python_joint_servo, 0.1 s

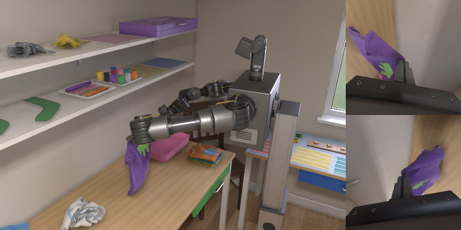R joints 63 37 -75 105 -38 -48 10, 648 -139 365, 73 29 -62, -57 -22 -79, 3. L joints 80 32 -101 99 -25 -36 16, 667 99 363, 69 -38 -62, 54 -30 78, 2. Torso joints 943. Base. Camera -166 1439 1152, 37 -85 -38, -91 -41 2
right.servo_j([1.092, 0.641, -1.302, 1.840, -0.662, -0.839, 0.181])
right.gripper.move(0.003)
left.servo_j([1.401, 0.556, -1.767, 1.729, -0.437, -0.630, 0.283])
left.gripper.move(0.002)
torso.move(0.943)
base.move(0.000, 0.000, 0.000)

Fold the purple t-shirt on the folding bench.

right.servo_j([1.133, 0.641, -1.280, 1.795, -0.585, -0.809, 0.106])
right.gripper.move(0.004)
left.servo_j([1.428, 0.560, -1.749, 1.668, -0.353, -0.576, 0.223])
left.gripper.move(0.001)
